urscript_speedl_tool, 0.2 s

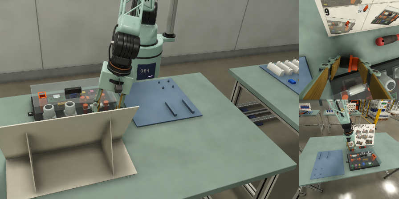R -111 780 987, -21 98 -1, -98 -21 -6, 60. Base. Camera 1617, 5 56 83, 100 -10 0

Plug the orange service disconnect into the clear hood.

speedl(in_tool([0.012, -0.021, -0.055, 0.00, 0.06, -0.27]), a=5)
rq_move(182)
set_base([0.000, 0.000, 0.00])
